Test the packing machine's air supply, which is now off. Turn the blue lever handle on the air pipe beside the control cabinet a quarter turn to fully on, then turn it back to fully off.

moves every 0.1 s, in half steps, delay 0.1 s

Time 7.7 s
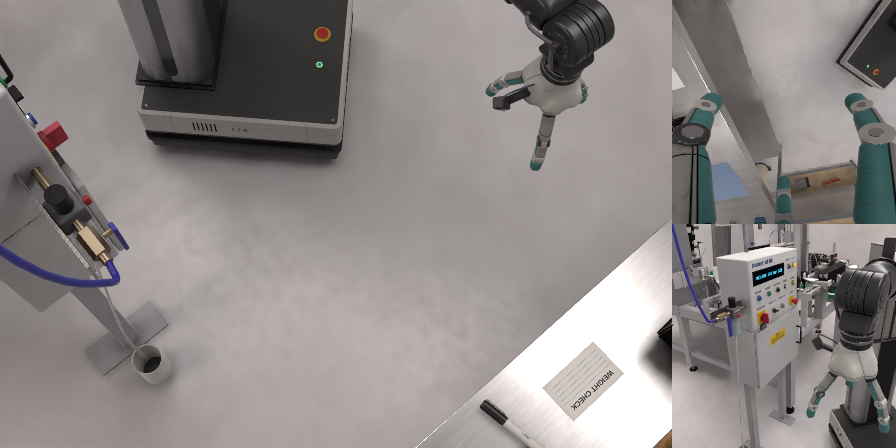C570 R579819409500600499508501600142t500418647i571541647m429541647e565758430

hold
R491500497496506499500t500504500i497498500m503498500
R473500490491512499500t500507500i494497500m506497500
R451498485485522499500t500510500i492495500m508495500
R436496479480530498500t500510500i491495500m509495500
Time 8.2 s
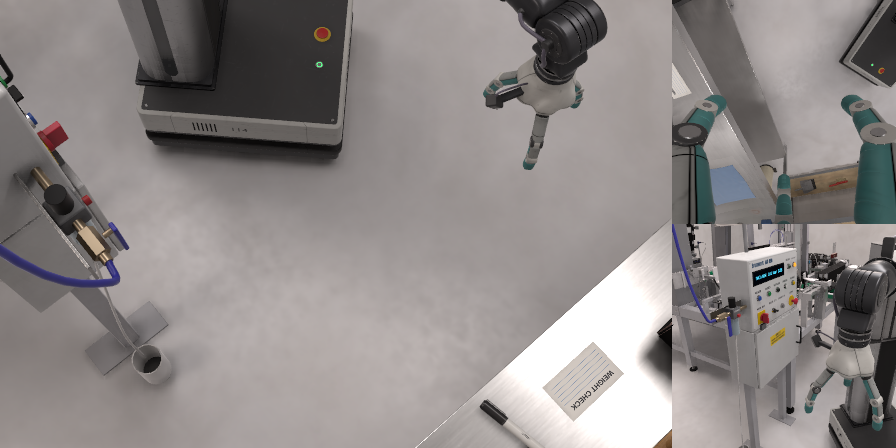C570 R574819407500600494516506598133t500425647i565537647m435537647e560758432

R427494478477534499500t500509500i491495500m509495500
R425492476476534497500t500507500i491495500m509495500
R423490477476534497500t500505500i491495500m509495500
R421490478477534495500t500505500i491495500m509495500
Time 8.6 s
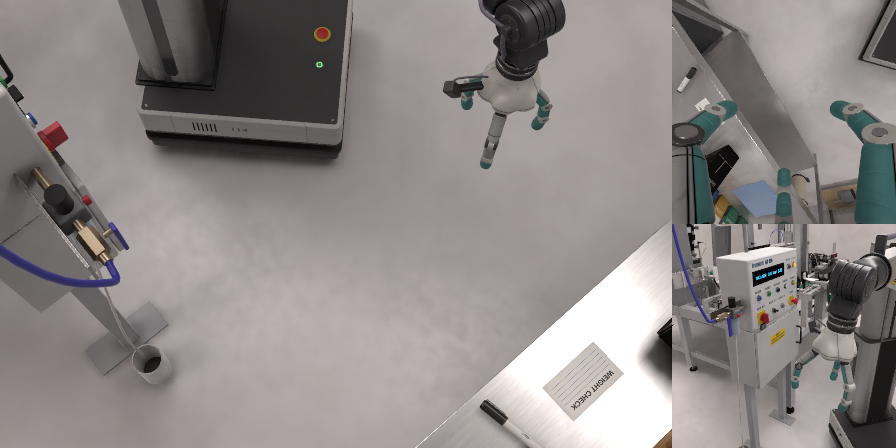C570 R561818403499598480537519591112t500435647i555532647m445532647e550758436

R422488480477534495500t500506500i491495500m509495500
R420486480477534495500t500507500i491495500m509495500
R420486480479536492500t500508500i490494500m510494500
R416484482479536492500t500508500i490494500m510494500
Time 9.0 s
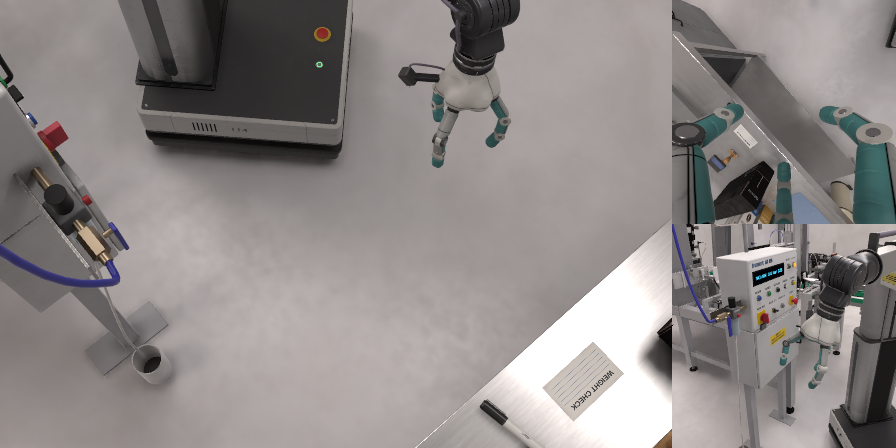C570 R544815398496594465558531575091t500442647i545526647m455526647e537758441

R414484482480536492500t500508500i490494500m510494500
R413484485480534492500t500508500i496497500m504497500
R411484485482536489500t500508500i496498500m504498500
R410484488482536489500t500509500
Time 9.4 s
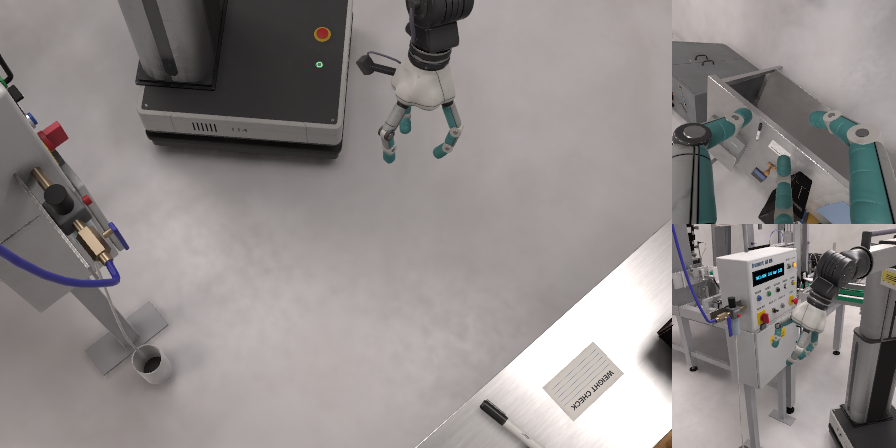C570 R527812394492588454577535554070t500453647i535520647m465520647e523758445

R408486488484536489500t500505500
R406488491485536488500t500506500
R405490492487538485500t500503499i495497499m505497499
R404492496489538485500t500507498i491494497m509494497
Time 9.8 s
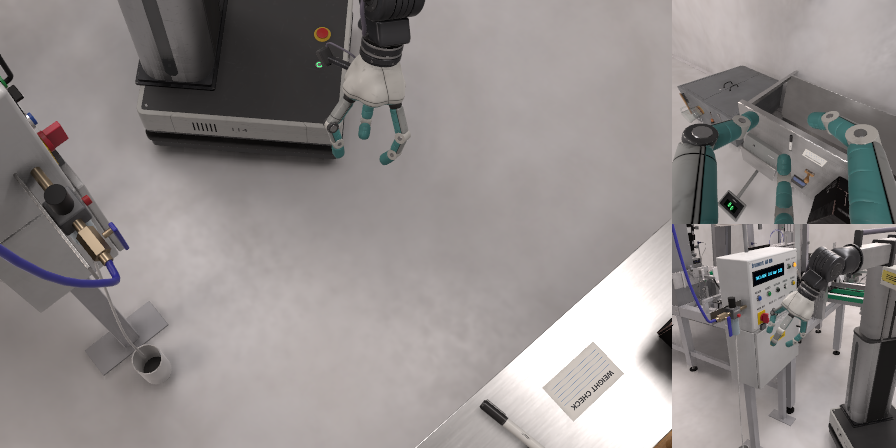C570 R507809392487584447591532528062t500460647i533519647m467519647e509758448

R402494497491538486500t500501500i500500499m500500499
R403496499493538485500i503502500m497502500
R403498500495538485500i505503501m495503501
R404500502495538485500
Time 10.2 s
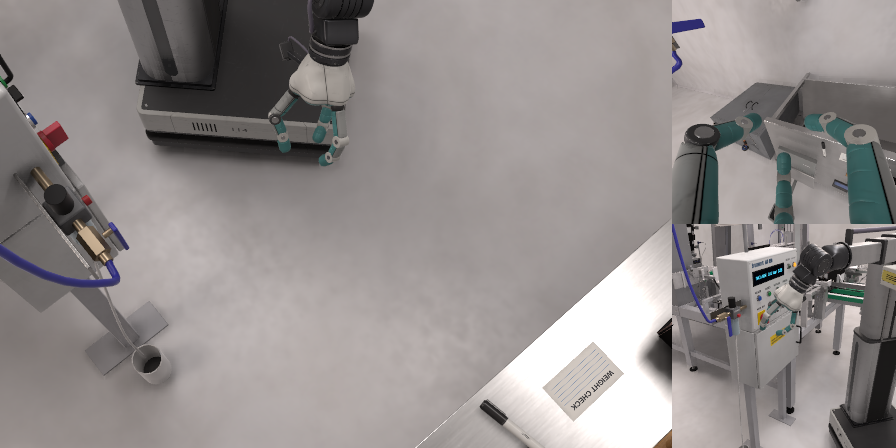C570 R487808392481582446597522500057t500462647i531518646m469518646e494758449

R404500502495538485500
R403502500492538484500
R403502500492538484500
R404502502495538485500
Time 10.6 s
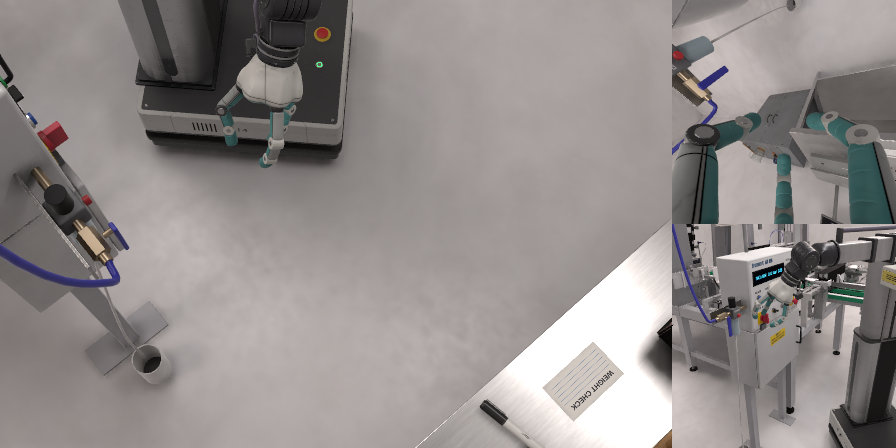C570 R464809392477582448595508470059t500462647i532519646m468519646e475758449

R417500502496532487500
R435500501495526491500
R460498501496516495500
R484498501499508498500
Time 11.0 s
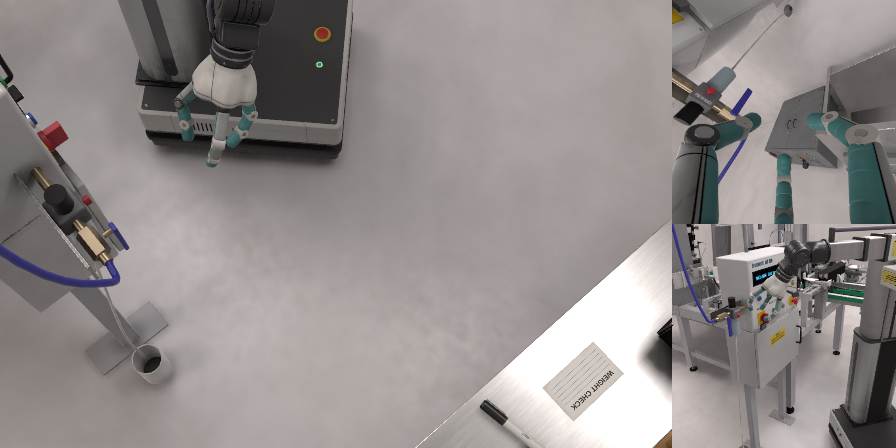C570 R451809393473583450589501454059t500462647i532519646m468519646e466758448

R496500501
hold
hold
R502502499
R502508499e501510502
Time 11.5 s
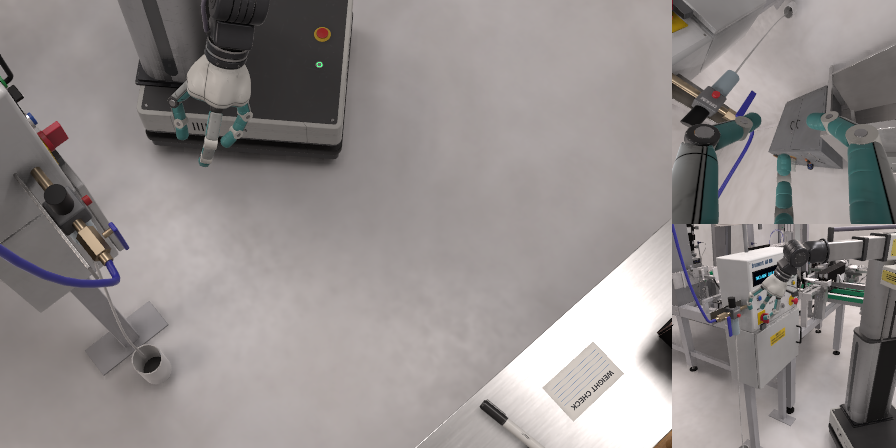C570 R450809393473583451588500452059t500462647i532519646m468519646e465758448

R500518500e500518500
R500528500e498528501
R500536500e498536501
R500544500e497542499
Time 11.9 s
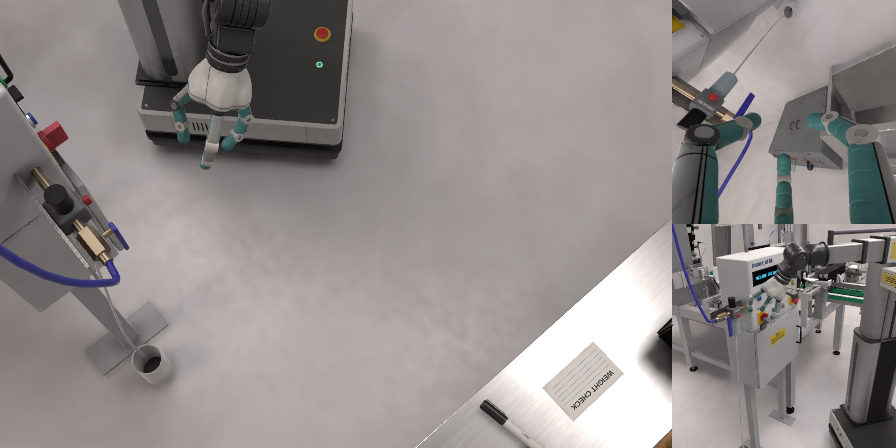C570 R450812393473583451588500452059t500462647i532519646m468519646e465761448

R500552500e497546497
R500560500e496548495
R500558500e496546495
R500556500e497546499
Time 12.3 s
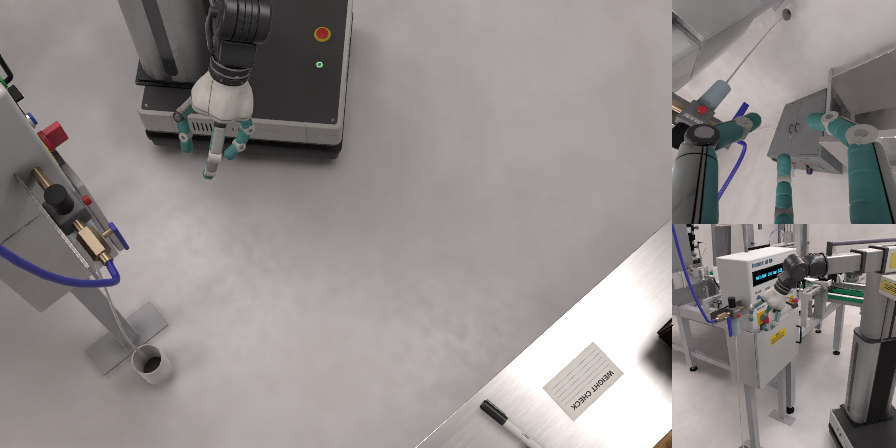C570 R450823393474584452588500452059t500462647i532519646m468519646e465773447

R500556500e497546499
R500556500e500546500
R500554500e500546500
R500554500e501546502
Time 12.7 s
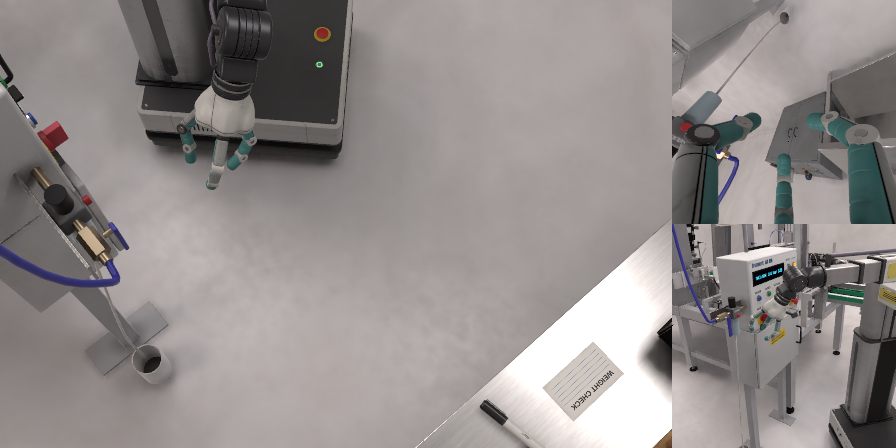C570 R450833393474584452588500452059t500462647i532519646m468519646e465783447

R500554500e500546500
R500554500e500546500
R500554500e498546501
R501554502e500546500
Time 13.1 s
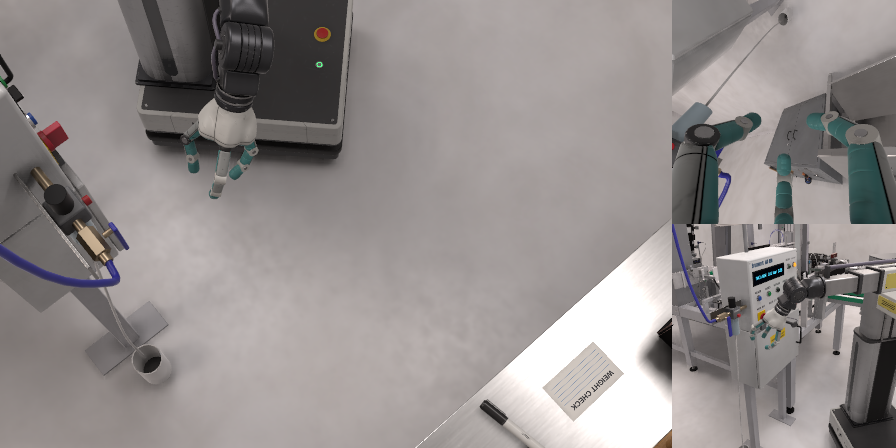C570 R450843393474584452588500452059t500462647i532519646m468519646e465793447

R500554500e500546500
R500558500e499546498
R500556500e499546498
R500554500e500546500
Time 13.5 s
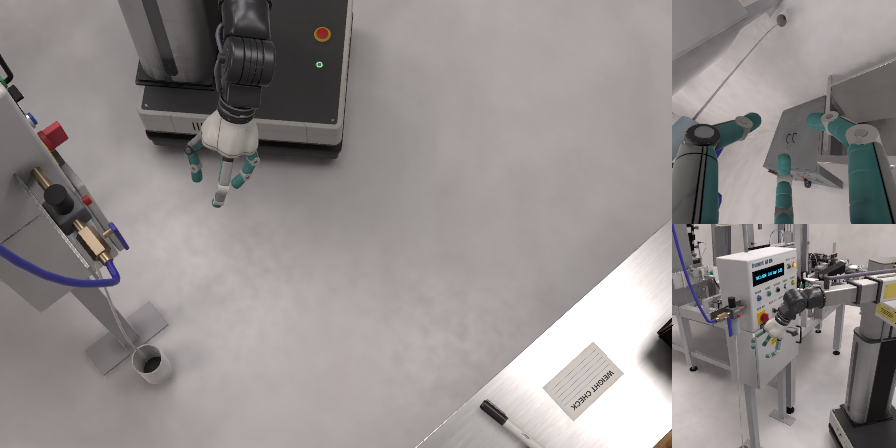C570 R450852393474584452588500452059t500462647i532519646m468519646e465800447

R500554500e500546500
R500556500e499546498
R500556500e500546500
R500554500e500546500
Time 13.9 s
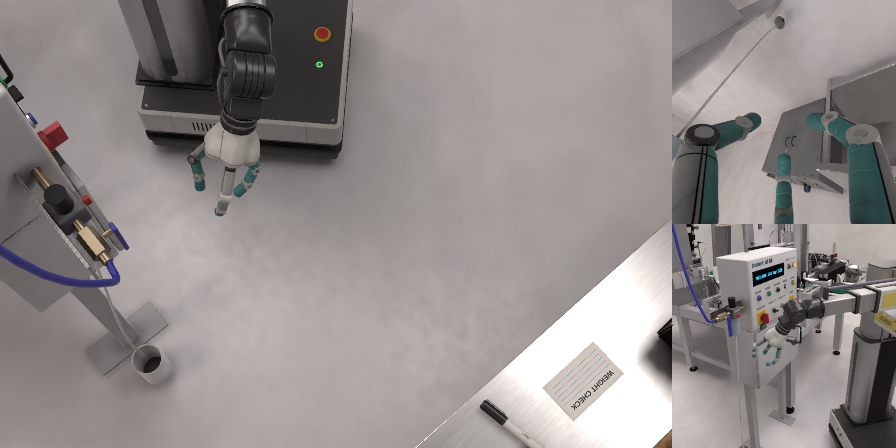C570 R450862393474584452588500452059t500462647i532519646m468519646e465810447

R500556500e500546500
R500554500e500546500
R500552500e501546502
R501544502e502546506
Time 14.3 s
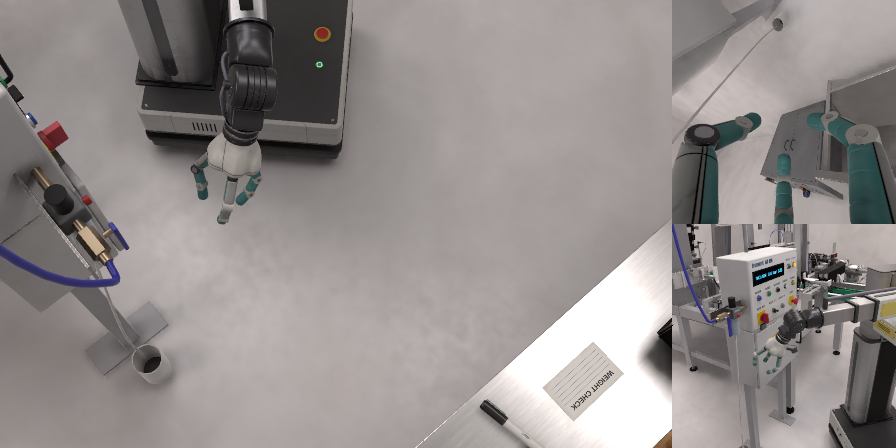C570 R450873393474584452588500452059t500462647i532519646m468519646e465823447

R503536501e502540506
R500524500e501526504
R500512500e500512500
hold
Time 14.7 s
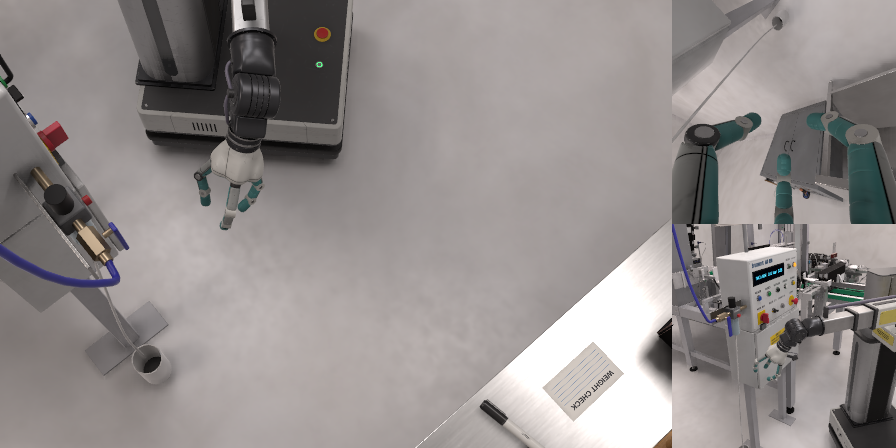C570 R450880393473583451588500452059t500462647i532519646m468519646e465829448

hold
hold
hold
R487490485493504504500
R473480469487508511500
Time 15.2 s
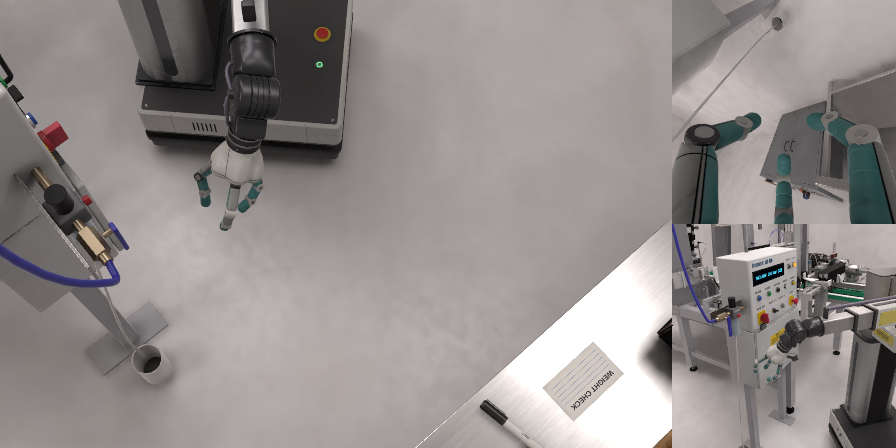C570 R450880393473583451588500452059t500462647i532519646m468519646e465829448

R460468456480512515500
R452458451475514519500
R449450449472514522500
R450446451472514522500
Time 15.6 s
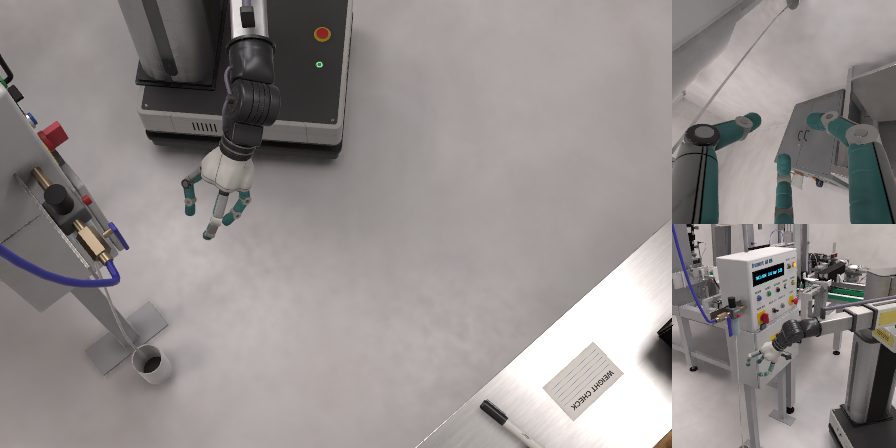C570 R441872383459571442583502444059t500462647i533519646m467519646e464829444

R452442457472516522500
R453440461472516522500
R456438464472516522500
R456436468472516522500
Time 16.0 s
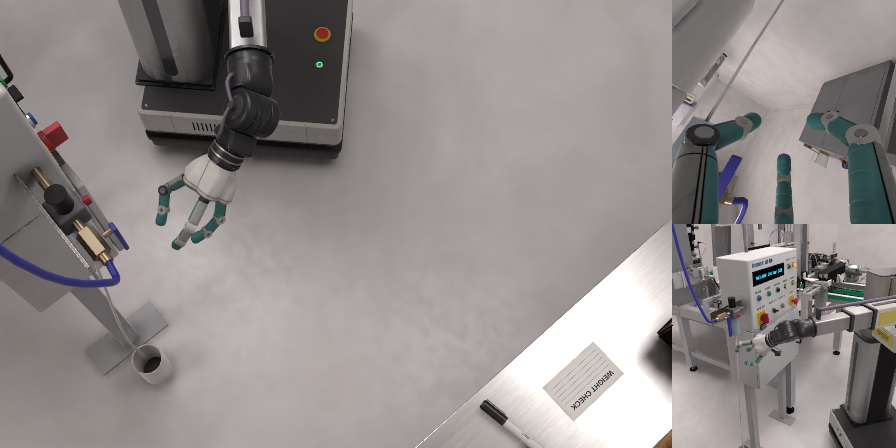C570 R430861374444551435576503436059t500462647i533519646m467519646e464829439

R460434473472516522500
R463434477472514522500
R469444483477512518500
R478458490484510514500
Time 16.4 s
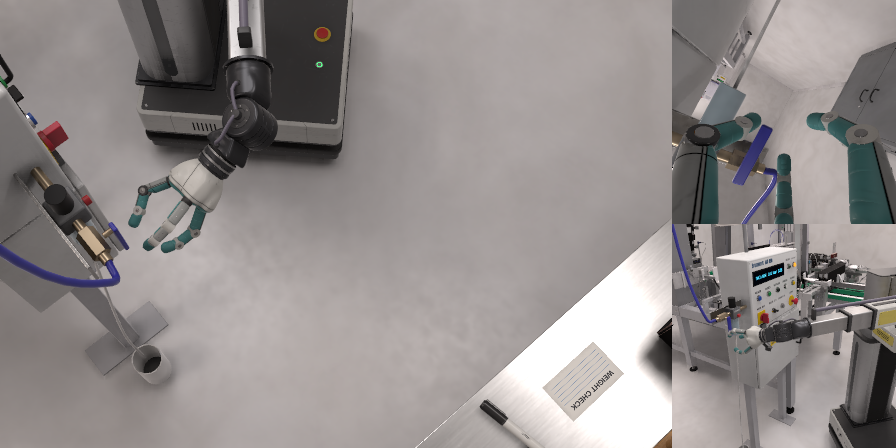C570 R422847369431530434569500428059t500462647i533519646m467519646e464829434

R488476496490506508500
hold
hold
hold
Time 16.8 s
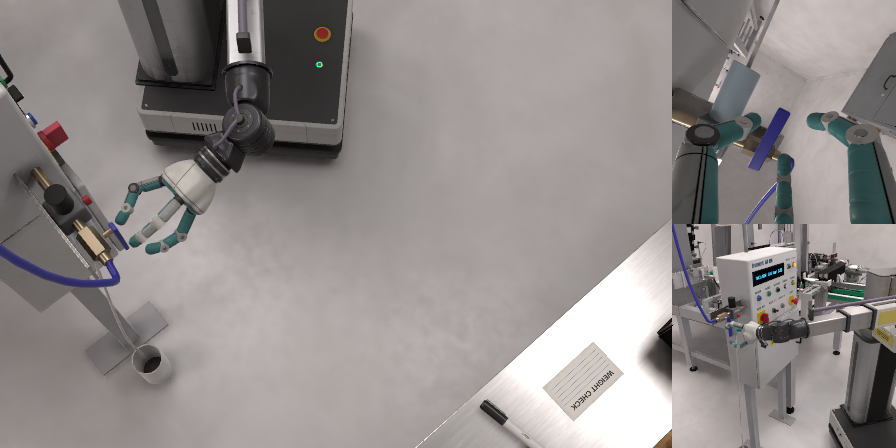C570 R420843368427523435567499425059t500462647i533519646m467519646e463829433

R493496498t500502500i499500501m501499501
R487496494499500503500t500506500i496498501m504498501
R484496489t500509500i493496500m507496500
R485498488t500511500i491494500m509495500
R489500491t500511500i490494500m510494500
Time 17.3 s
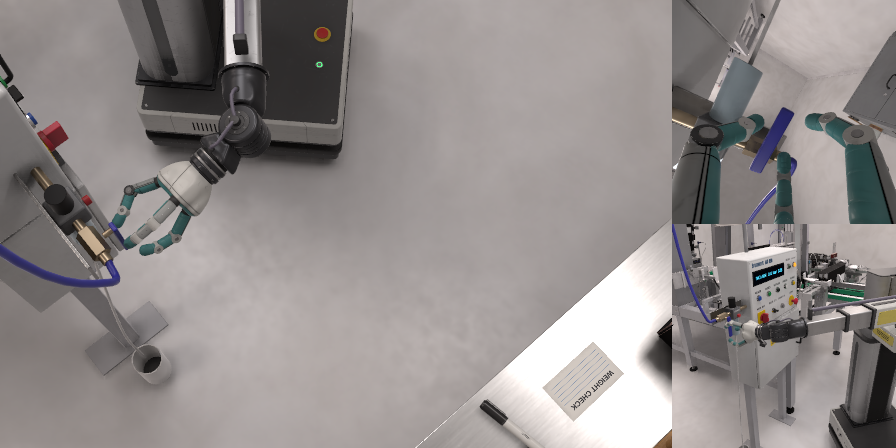C570 R418842367427522435567500425051t500468647i530517647m471517647e462829432

R494500496t500511500i490494500m510494500
Rt500506500i490495500m510494500
R500500500t500501500i495497500m505497500
Rt500506497i494497497m506496497
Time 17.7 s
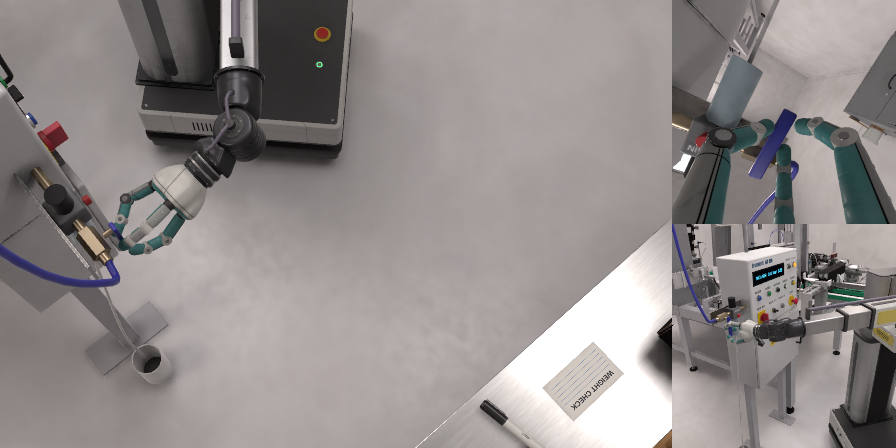C570 R416842366427522435566500425026t500479647i518510647m482511647e460829431

Rt500517492i483490489m517489489
Rt500526486i474485481m526484480
Rt500526486i479485484m523484482
Rt500527485i488485490m514484488
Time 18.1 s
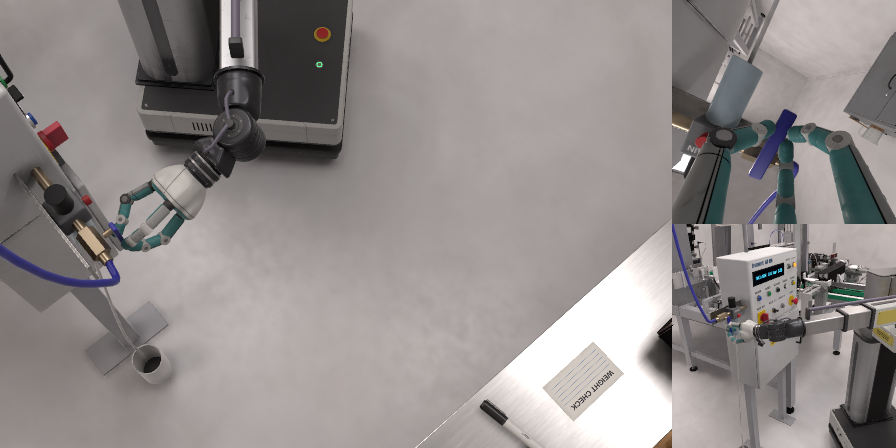C570 R416842366427522435567500425011t500480646i506508642m493509642e460829431

Rt500525486i489485490m511484490
R502500499497500499500t500525487i491484491m510484491
R503500497494500494500t500524487i492484492m509484491
R506498494485500488500i493484492m508484492
R511498488477500482500i494485493m507484493
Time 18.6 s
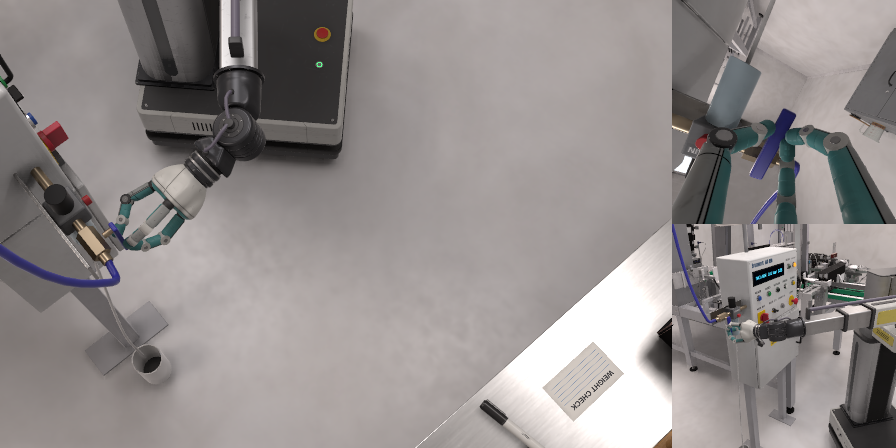C570 R416842366428522434566496425010t500480647i506507642m494508642e460829431

R513496483473500477500t500524487i494486493m505484493
R515496482470498474500i495486494m503485494
R513494483468498475500t500524488i497487495m501485495
R513492483468498475500i498487496m500485496
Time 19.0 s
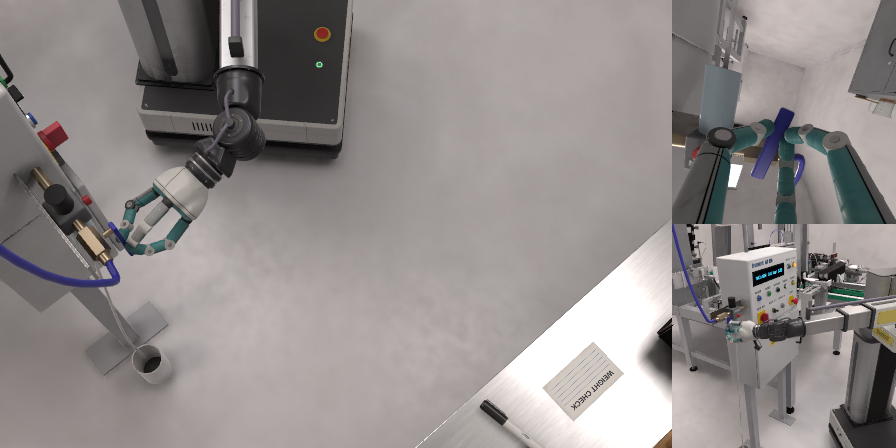C570 R418841363431520430564471429010t500479647i507506642m495507642e460829431

R513490483468500475500i498487496
R513490483468498475500i499488496m498486496
R511488484468498475500t500524488i501488497m497486497
R510488486468498475500t500523488i502488498m496487498
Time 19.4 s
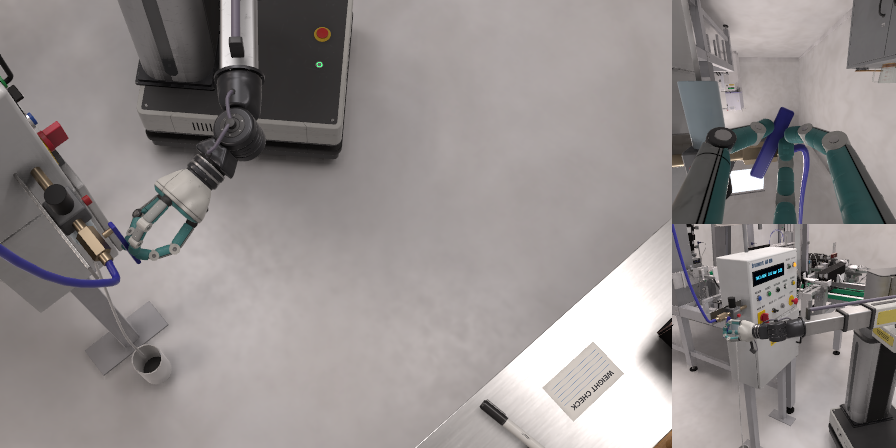C570 R420839361435517426557446438010t500478647i507506642m494506642e460829431

R510486486468500475500i503489498
R510484486468498475500m496488498
R508484487468498475500
R507484489468498475500
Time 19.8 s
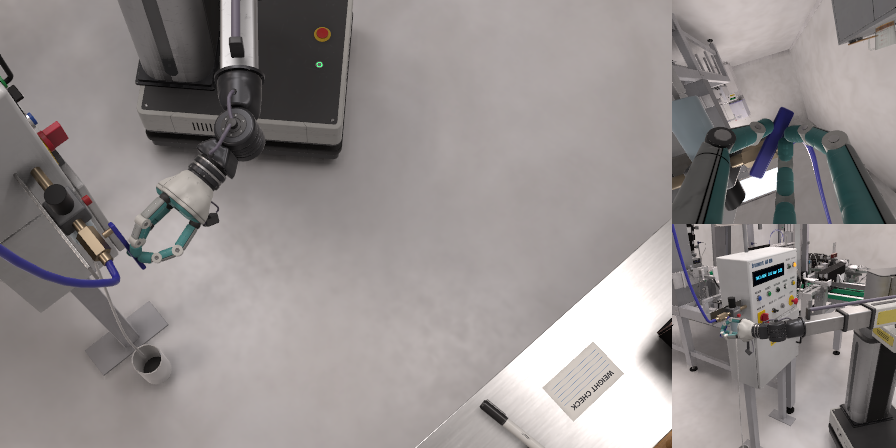C570 R422837359438512423545425452011t500478647i508505643m494506643e460829431

R507482489468500475500
R507482489468500475500t500525487i501488497m497487498
R506480492468498475500
R504480492468498475500
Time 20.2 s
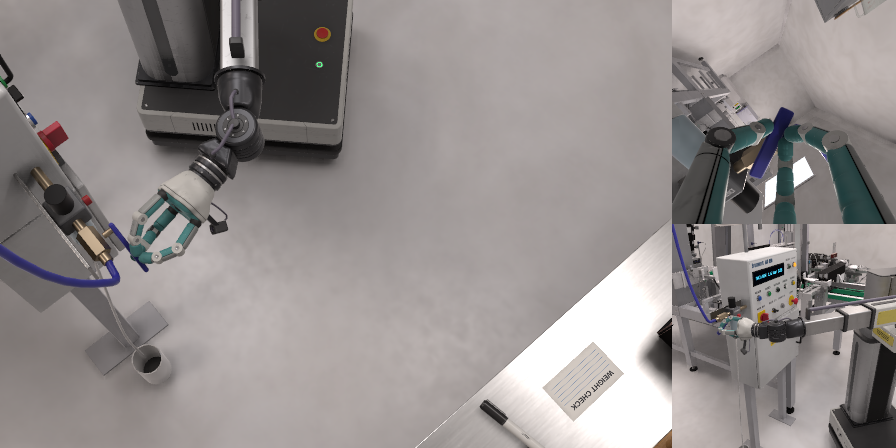C570 R424833357440506421528408472011t500478647i508505643m493506643e460829431

R504480492468498475500
R503480495468500475500
R503480495468500475500
R501480496468498475500
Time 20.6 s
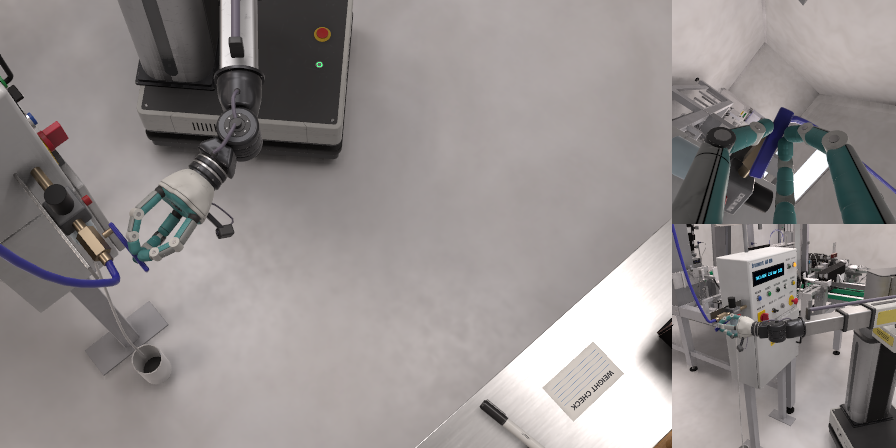C570 R424829357440501420513401490011t500478647i508505643m493506643e460829431

R499480498469498477500
R499482498475498481500t500524488i502489498m497488498
R499486498480500485500
R499490498489500491500
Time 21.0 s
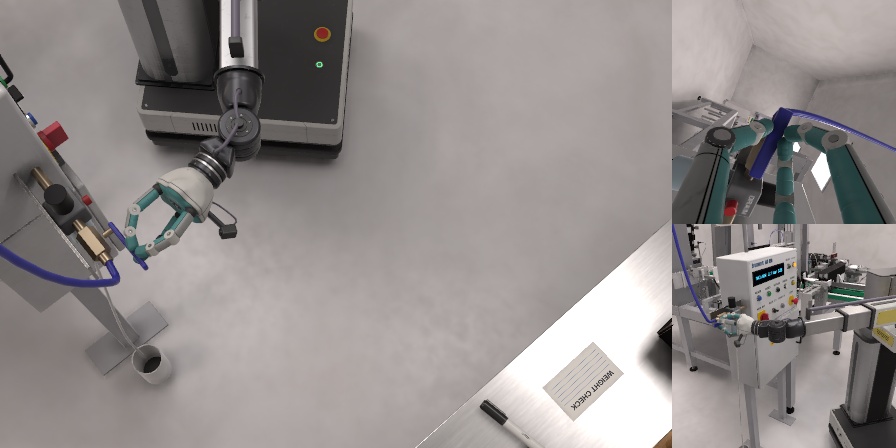C570 R424826357440495420496401509011t500476648i508503643m493505643e460829431

hold
Rt500528486i499491497m497489498
hold
R501494496499500503500
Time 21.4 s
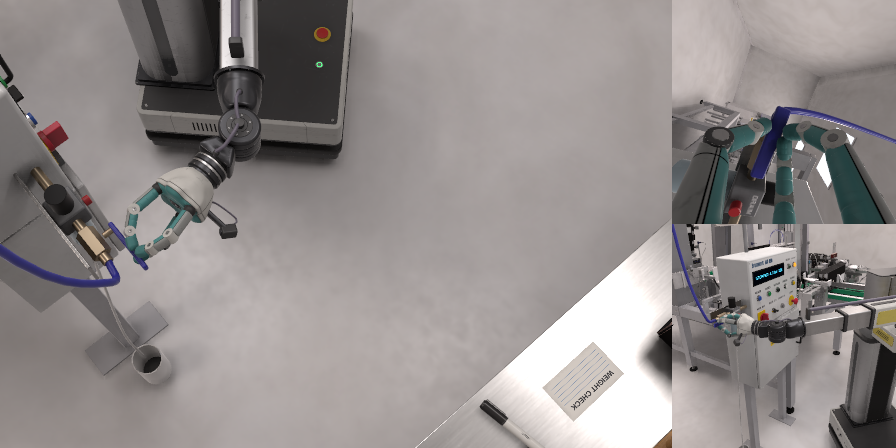C570 R424826357440495420494401511011t500475648i509502643m494504642e460829431

R501498496504500507500t500529485
R501502496513500513500
R501508496520500521500i499490496m497488497
R501514496527500523500
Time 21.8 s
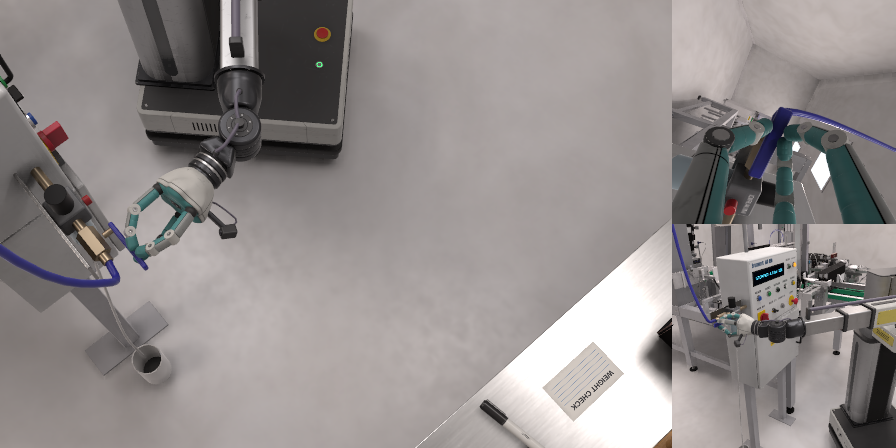C570 R424827357440496420503400503011t500478647i508506643m493506643e461829431

R499520496529500524500i499486495m499486496
R499522498532500525500
R497522499532500525500
R496522501532500525500
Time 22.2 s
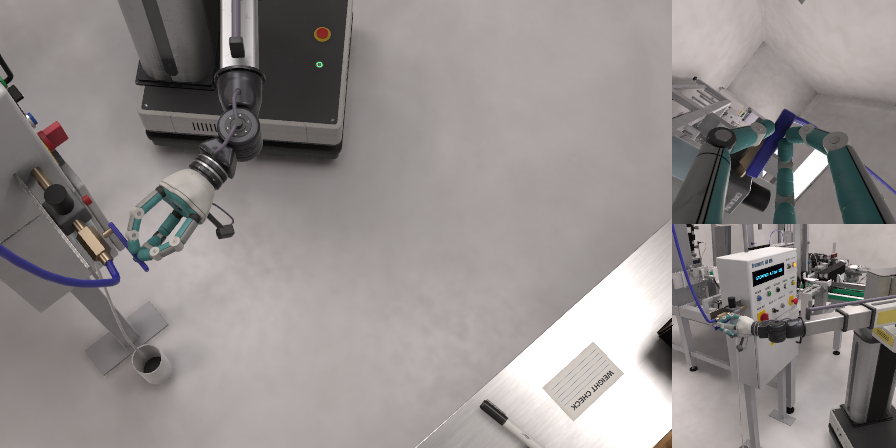C570 R424830356440501420518403485011t500479647i507507643m492507643e461829431

R494522502532500525500
R495522504532502525500
R493522504532502525500t500526485i500484495m501485495
R492522507531502523500
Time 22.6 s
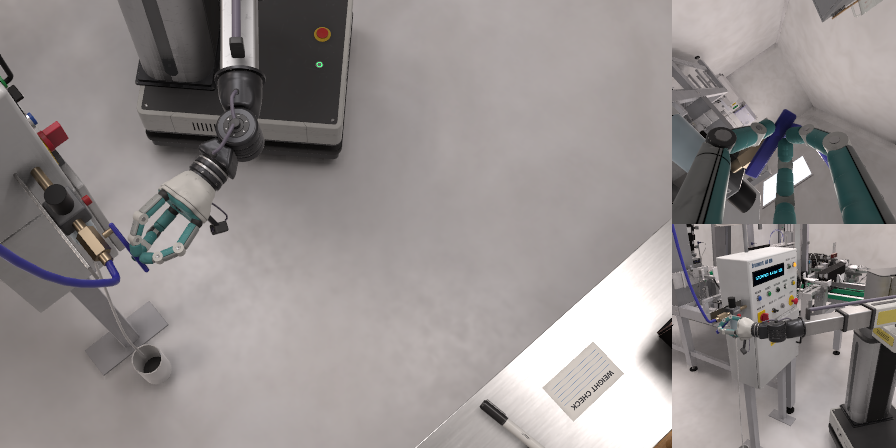C570 R424834357439508421537415463011t500479646i507507643m492507643e461829431

R490520508531500523500
R490520509532502525500t500527485i499483495m502484495
R489518510532502525500t500527484i499482494
R489518510532502525500i498482494
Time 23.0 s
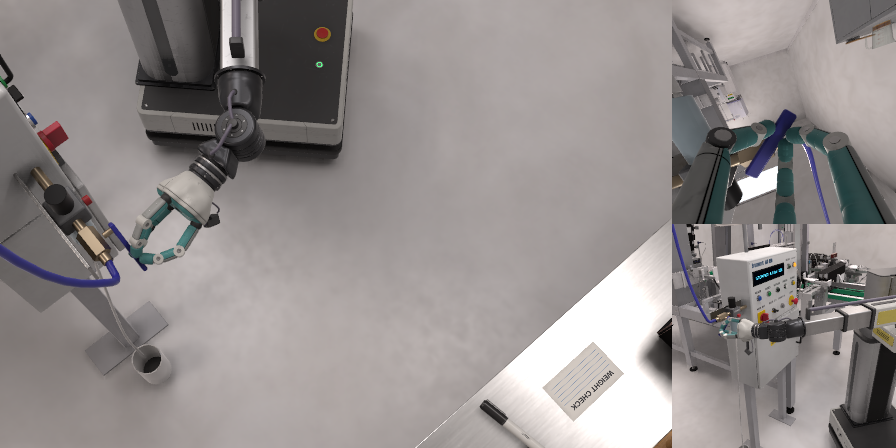C570 R423837358437513423549430449011t500480646i507508643m492507643e461829431

R487516513532502525500
R485516513532502525500
R485514513532502525500
R484512516532504525500
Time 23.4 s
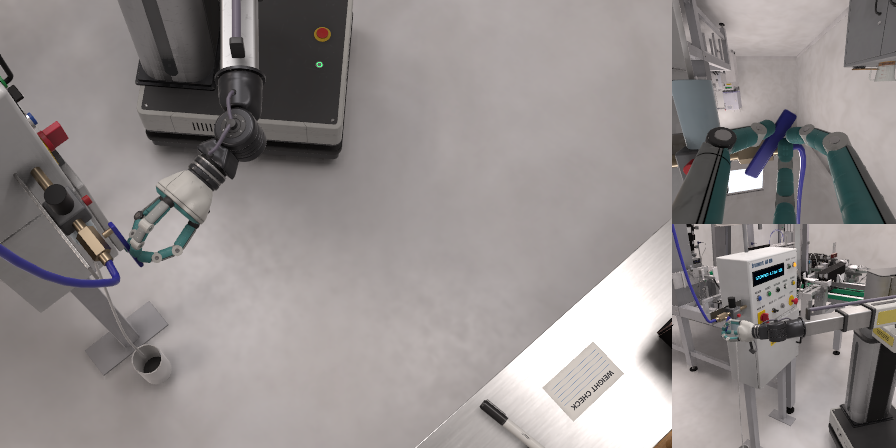C570 R421840361435517426561454435011t500480646i507508643m492507643e461829431

R484510516532504525500
R482510516532502525500
R483508518532502525500
R483506518532504527500
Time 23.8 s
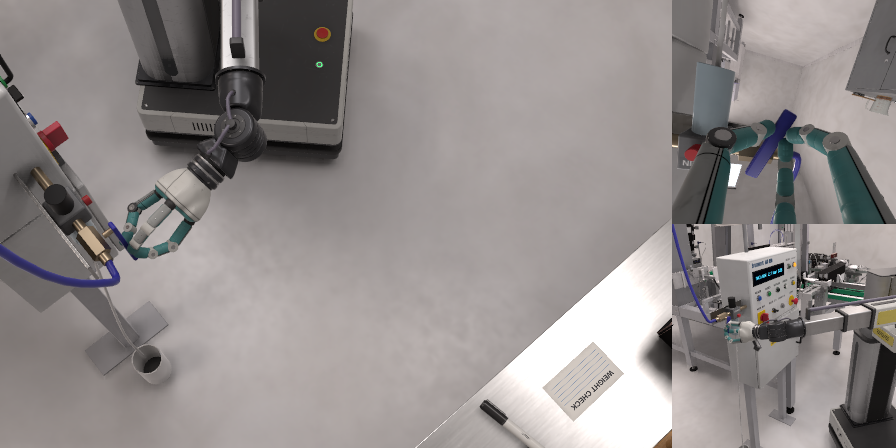C570 R418842363431520431567480428011t500480646i507508643m492507643e461829431

R483504518532504527500
R482502516530502526500
R484500516524502522500
R487500513518504517500
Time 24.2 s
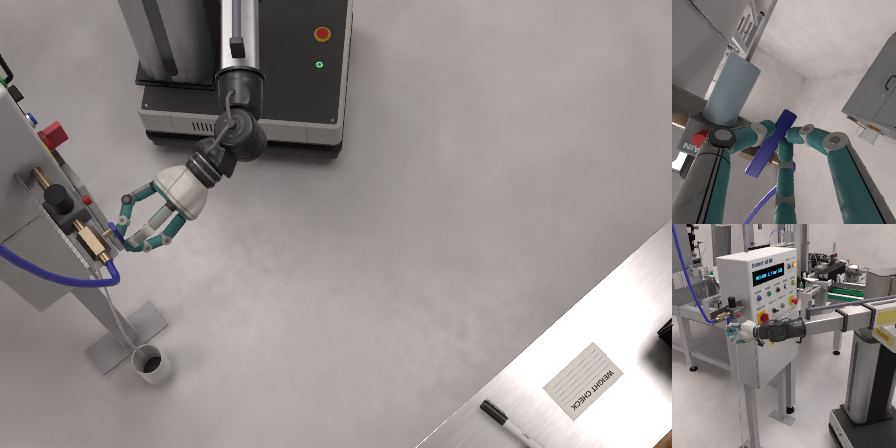C570 R416842366427522435567506426011t500480646i507508643m492507643e461829431

R490498509
R490498508t500526486i500481494
R490498508503502501500
Ri499479493m503482494
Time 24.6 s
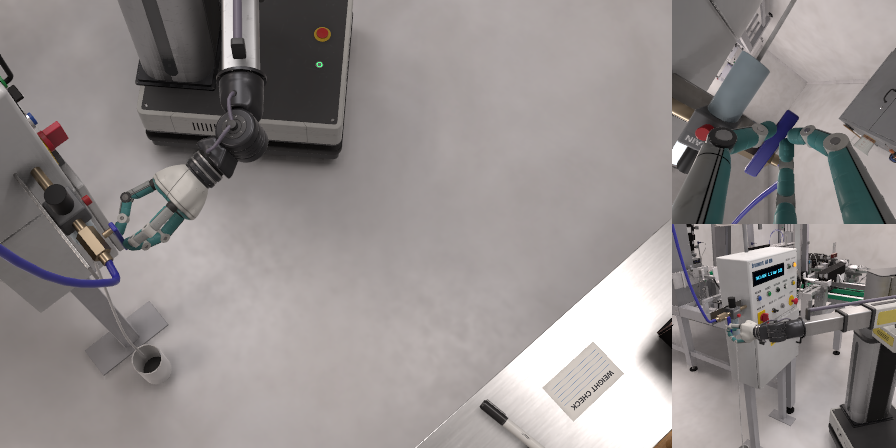C570 R416842366426522436567512426012t500482645i506510644m492508644e461829431

hold
R491498505500502500500t500518491i497486495m505489496
R494498502492502494500t500506498i499496499m501496499
R499502498487502487500t500499500i501500500m499500500
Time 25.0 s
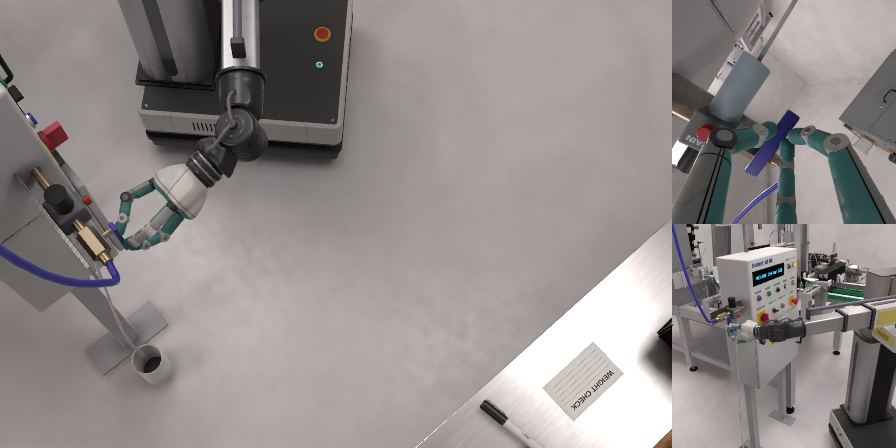C570 R416842367426522436567509426012t500483645i507511644m492510644e461829431

R516514503493498485500
R533528510506494487500t500499500m498499500
R547546516518490485500t500499500i501501500
R557560519525486481500t500495500i508503501m493503501
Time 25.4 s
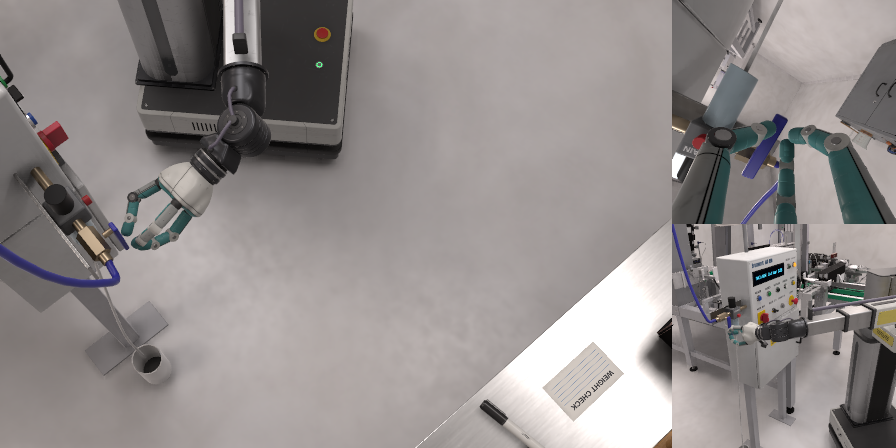C570 R422848368431530434570504428014t500481646i507510644m491509644e463829434

R561566520526484477500t500491501i514504502m488504502
R564566521528482476500t500488501i516505502m485505502
R563564524528482478500t500488501i515505502m486506502
R561562526528484478500t500488500i514505501m487506501
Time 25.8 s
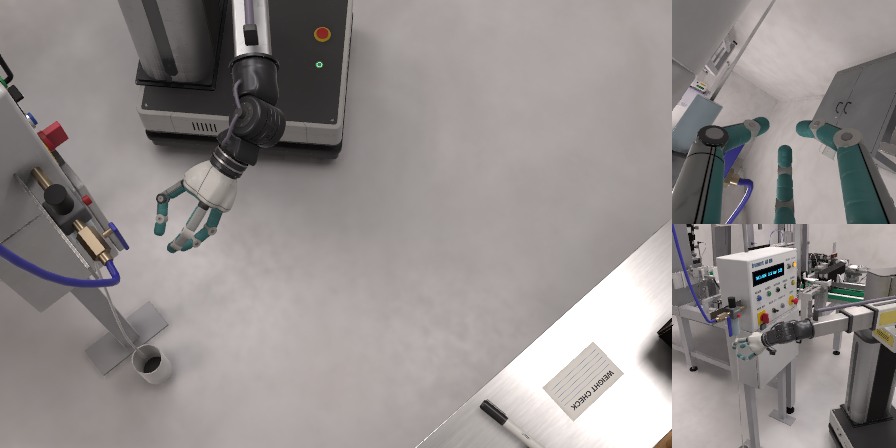C570 R435861372445552435578505438042t500468647i523515646m476514646e467829438

R561560530528484476500t500488500i512505500m488506500
R561558532528484476500t500488500i512506500m489506500
R563554538528482476500t500489500i511506500m489506500
R565550537528484478500t500489500i511506500m489506500
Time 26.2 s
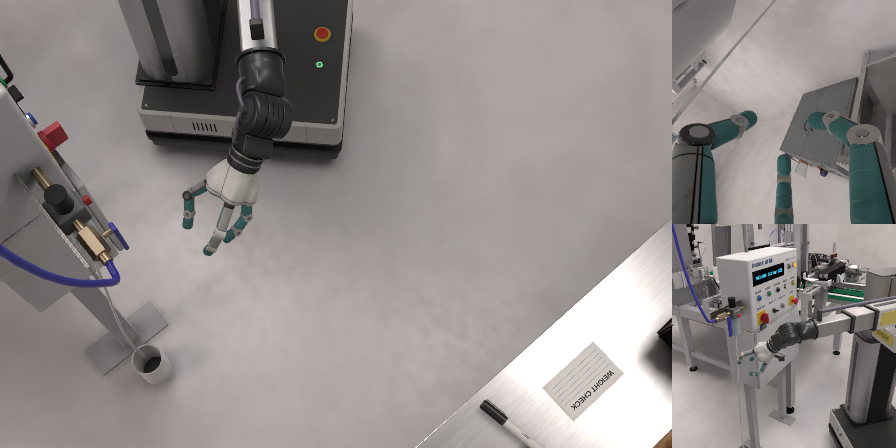C570 R448873379462572441586503448072t500454647i537522647m463521647e469829440

R554538535523486482500t500489500i511506500m489506500
R540526525516490486500t500489500i510506500m490506500
R520514515510494492500t500494500i507504500
Rt500498500
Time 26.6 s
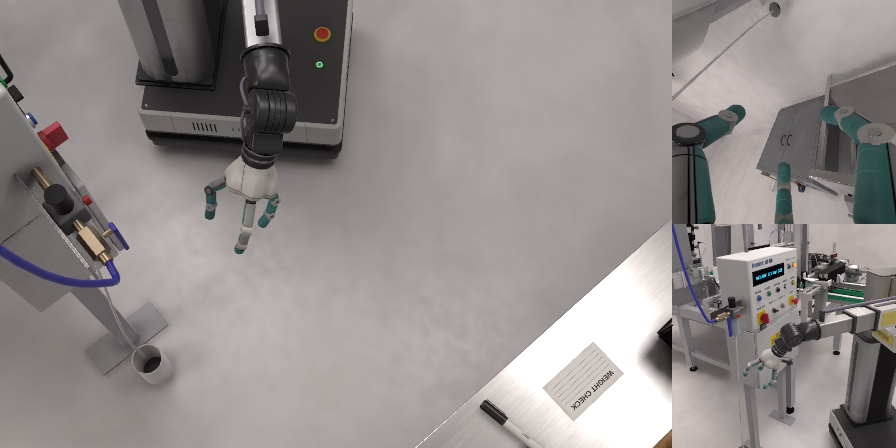C570 R457879385474582449589500455098t500441647i549528647m451528647e471829441

R500502500t500501500
hold
hold
hold
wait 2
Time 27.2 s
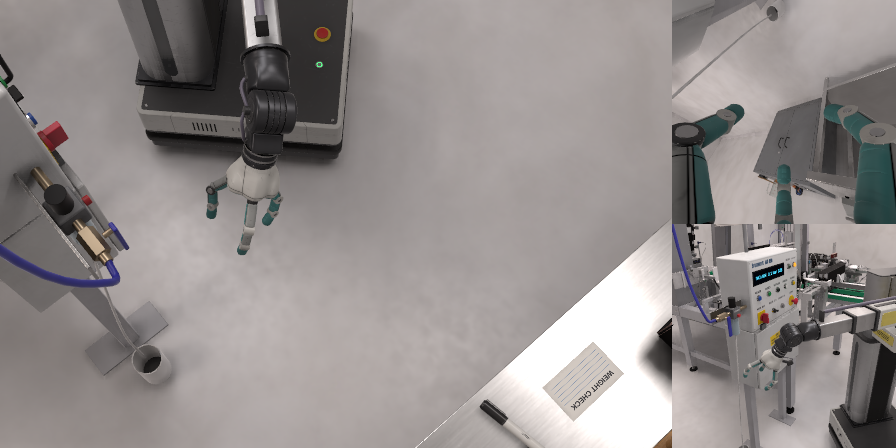C570 R457880385474582449589500455100t500442647i550529647m450529647e471829441

hold
hold
hold
hold
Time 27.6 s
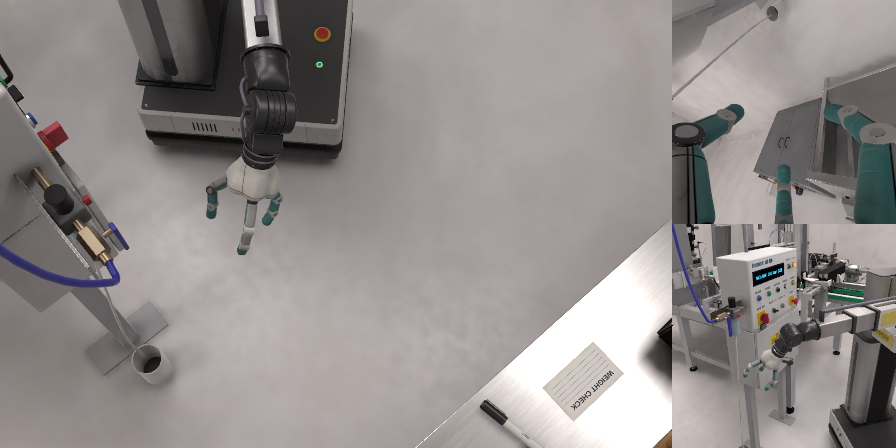C570 R457880385474582449589500455100t500442647i550529647m450529647e471829441

hold
hold
hold
hold
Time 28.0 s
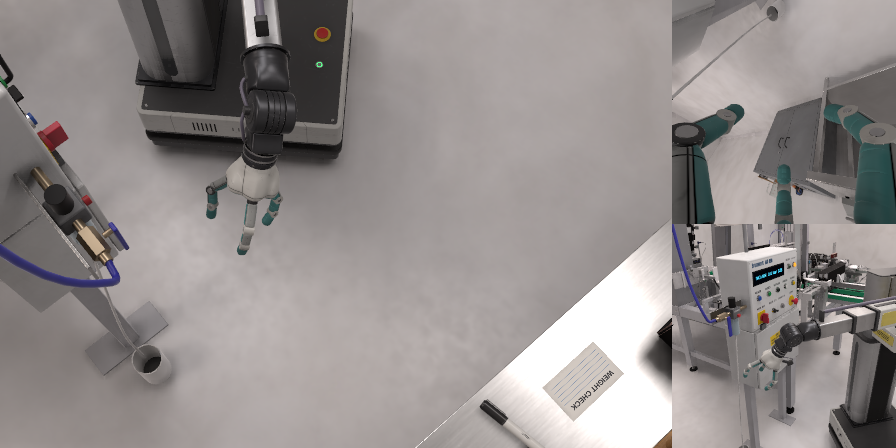C570 R457880385474582449589500455100t500442647i550529647m450529647e471829441

done
